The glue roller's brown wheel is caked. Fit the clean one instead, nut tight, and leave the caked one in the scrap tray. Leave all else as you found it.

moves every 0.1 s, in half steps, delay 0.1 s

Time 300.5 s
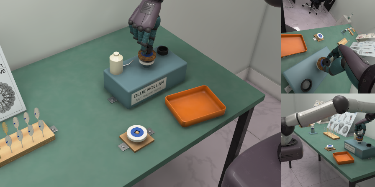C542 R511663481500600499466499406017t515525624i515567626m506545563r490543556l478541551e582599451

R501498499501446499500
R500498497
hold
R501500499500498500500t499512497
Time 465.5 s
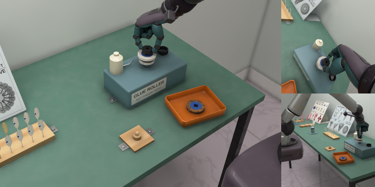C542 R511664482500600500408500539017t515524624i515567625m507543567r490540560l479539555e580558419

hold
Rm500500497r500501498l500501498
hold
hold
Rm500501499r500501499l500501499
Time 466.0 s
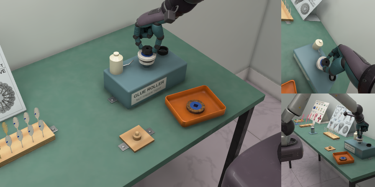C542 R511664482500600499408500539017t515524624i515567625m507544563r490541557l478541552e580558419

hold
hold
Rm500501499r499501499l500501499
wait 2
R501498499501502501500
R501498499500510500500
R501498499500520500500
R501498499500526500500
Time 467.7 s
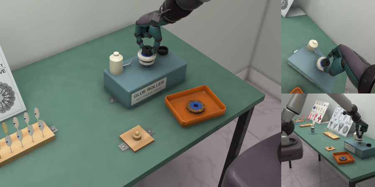C542 R511664482500600500427500568017t511524624i516566625m507545562r490543556l478542551e570554409

R503498500500512500500
R503498500500510500500t510514497
R503498500500498500500
hold
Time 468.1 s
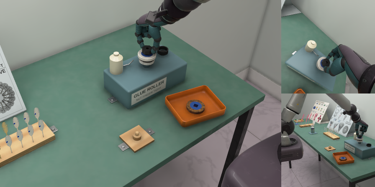C542 R511663482500600500431500573017t511524624i516566625m507545562r490543556l478542551e568554408

hold
hold
hold
Rt508510498i501492498
Rt503503500i500497500
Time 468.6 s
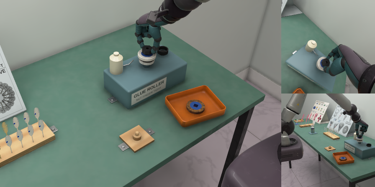C542 R511663482500600500429500570019t512522624i516567626m507545562r490543556l478542551e569554409

Rt500499500i500501500
Rt500497500i500503500
Rt500497500i500504500
hold
Rt501499500i500502500m500499503r500499502l500499501
Rt502500500i500502500m500499506r500500504l501497503
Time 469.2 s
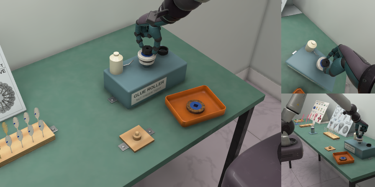C542 R511663482500600500429500571023t512520624i516571625m507545563r490543556l478542551e569554409

Rt502501500r500499503l500499504
Rt502501500i499501500m500500506r500498506l501499503
Rm500500506l501499505
Rm500499505r500500503
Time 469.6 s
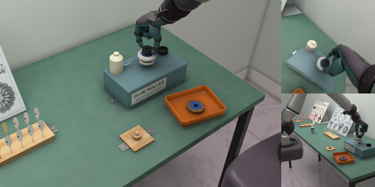C542 R511663482500600500429500571023t514520624i515572625m507544571r490540563l478539556e569554409

Rt501500500i500501500m500500502r500500502l500500504
Rm500500501r500500502l500500502
hold
hold
Rr500500501
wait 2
R501500496500506500500
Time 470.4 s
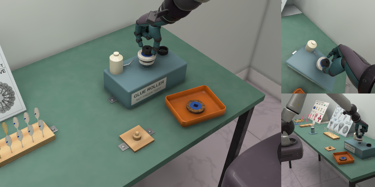C542 R511663482500600500429500571023t515521624i515573625m507544574r490540566l479539560e569554409

R502502494500510500500
R502502494500510500500
hold
hold
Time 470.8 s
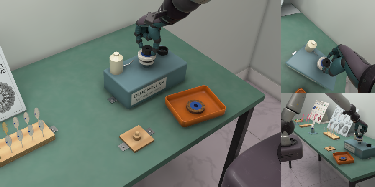C542 R511664481500600499433500574023t515521624i515573625m507544574r490540566l479539560e567554407

hold
Rt500505500i500495500
hold
Rt500505500i500495500
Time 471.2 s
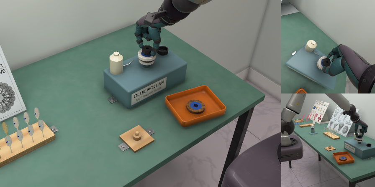C542 R511664481500600499433501574019t515523624i515570626m507544574r490540566l479539560e567554407

Rt500500499i500499500
Rt501510498i502489498m500500499r500500499l500500499
Rt502521494i503479493m500500497r500500497l501500497
Rt503528491i504472490
Rm500500497r500500497l501501497
Rt503528491m500500497r500500497l501501497
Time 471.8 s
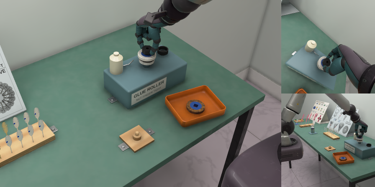C542 R511664481500600499433501574015t515525624i516567625m507544571r490540563l479539557e567554407

Rm500500497
Rm500500497r500500497l500500498
hold
Rm500500497r500501497l500500498
hold
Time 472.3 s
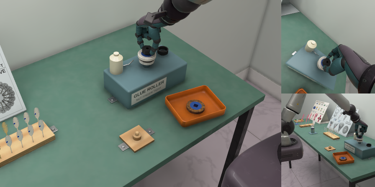C542 R511664481500600499433501574015t515525624i515567625m507544567r490540559l479540554e567554407

Rm500500497r500501498l500501498
hold
hold
R503498500501504501500t504528490m500501499r500501499l500501499
R503498500501508501500
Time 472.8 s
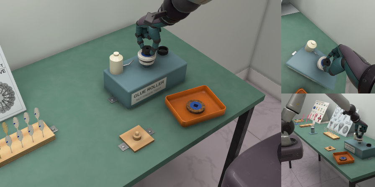C542 R511664481500600499433501574015t515525624i515567625m507544563r490541557l478541551e567554407

R503498500500512500500
R503498500500512500500
R503498500500512500500
R503498500500512500500
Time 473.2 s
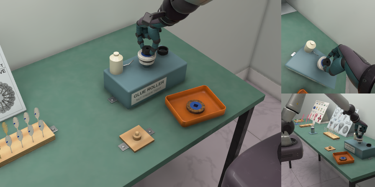C542 R511664481500600500438500578016t513526624i516568625m507545563r490542556l478542551e564554404

R503498500500512500500
R503498500500512500500t507528491r499501499
R503498500500514500500
R503498500500512500500
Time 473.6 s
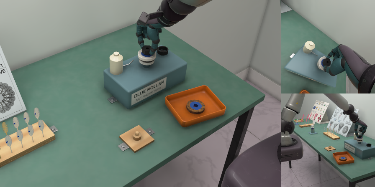C542 R511664481500600500443500582016t512526624i516568625m507545563r490543556l478542551e560554402

R503498500500510500500
R504498501500508500500t508528490
hold
R504498501500504500500
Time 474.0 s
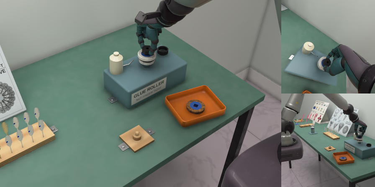C542 R511664481500600499448501585016t513525624i516567625m507545563r490543556l478542551e558555400

R504498501500504500500t509528490
R504498501500506500500
hold
R504498501501506499500
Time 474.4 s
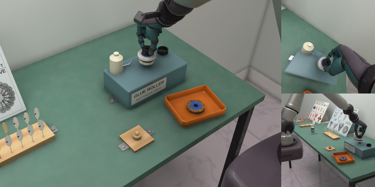C542 R511664481500600499449501586016t513526624i516567625m507545563r490543556l478542551e557555399

hold
R504498501501506501500
R504498501501506501500t510528490
hold
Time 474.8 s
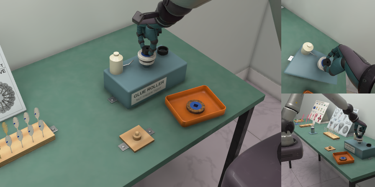C542 R510664481500600500451500587015t513526624i517567625m507545563r490543556l478542551e556555398

R504498501500506500500
hold
R504498501500506500500
R506498502500506500500
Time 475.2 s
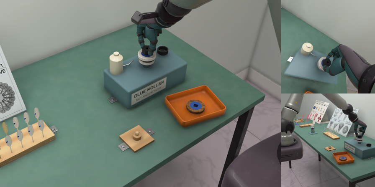C542 R510664481500600500453500588015t514526624i517567625m507545563r490543556l478542551e554555397

R506498502500506500500
R506498502500506500500t510528490
R503498500500500500500
hold
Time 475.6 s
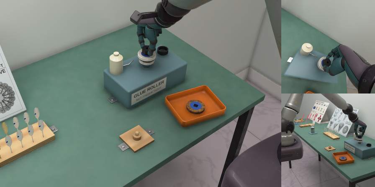C542 R510664481500600499455500589015t514526624i517567625m507545563r490543556l478542551e553556396

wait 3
Rt509523493i502479493
Rt503509498i500492498
Rt500499500i500501500
Rt500497500i500503500
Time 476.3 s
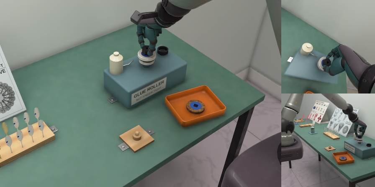C542 R510664481500600499454500589016t515525624i517567625m507545563r490543556l478542551e554556397

Rt500496500i500505500
Rt501485500i500516500m500499505r500499502l500499501
Ri499514500m500499506r500498506l501498505
Rt500491500i498509500m500500506r500499505l500499504
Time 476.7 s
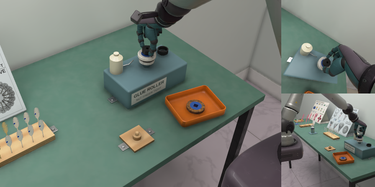C542 R511664481500600499455500589031t515515624i517579626m507544565r490542557l478541551e554556396

Rt500498500m499500506r500499503l501499506
Ri499499500m499500505r501498504
Rt500501500i500499500l501499504
Rm500500502r500499503l500500502
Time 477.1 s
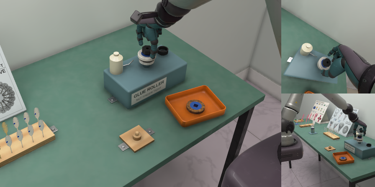C542 R510664481500600499455500589038t515510624i515583626m506544573r490540563l479539558e554556396

hold
R501496499r500501501
R501492499r500501501
R504482498r500501501
R506470500
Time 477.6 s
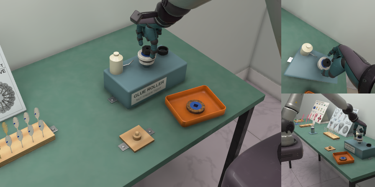C542 R510663481500600499455500589038t515511624i515583626m506544574r490540565l479539559e554555396

R504460498
R503452500
R501462499
hold
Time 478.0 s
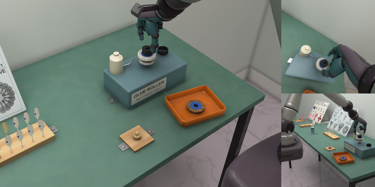C542 R511657481500600499455500589038t515511624i515583626m506544574r490540566l479539559e555553392

hold
R503498500
hold
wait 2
R501482493t500489500i500511500
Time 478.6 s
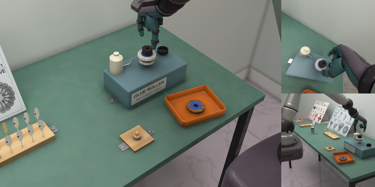C542 R511655481500600499455500589038t515511624i515583626m506544574r490540566l479539559e555553392

R498466487t500478499i500519499
R494450479501498501500t500479499i500519499
R493446475i500512498
R491446471
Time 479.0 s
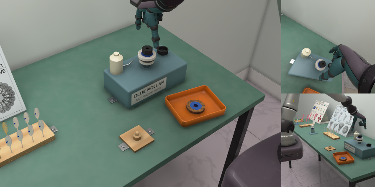C542 R509648478499600500454500589070t515489623i515604624m506544574r490540566l479539559e557551387

R487450467
R482454460
R477458453
R473460446
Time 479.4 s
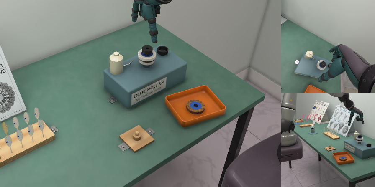C542 R506640472499600500454499589072t515488623i515605624m506544574r490540566l479539559e560549379

R468464442
R465468440
R464472436
R459476434
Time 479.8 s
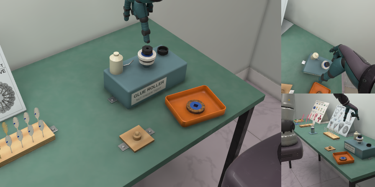C542 R500635461499600500454500589072t515488623i515605624m506544574r490540566l479539559e561547371

R456478435
R456484435e493504459
R459490437
R461494441
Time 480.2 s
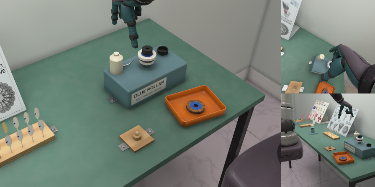C542 R492632450499600500454500589072t515488623i515605624m506544574r490540566l479539559e561548364

R467494450
R480496466
hold
hold
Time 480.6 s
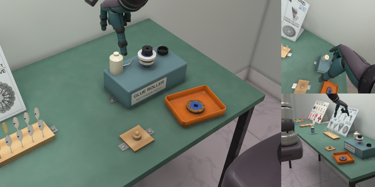C542 R487631443499600500454500589072t515488623i515605624m506544574r490540566l479539559e560548361

hold
hold
hold
hold
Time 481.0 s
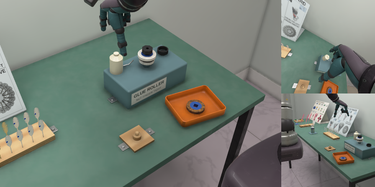C542 R487631443499600500454500589072t515488623i515605624m506544574r490540566l479539559e560548361

hold
hold
hold
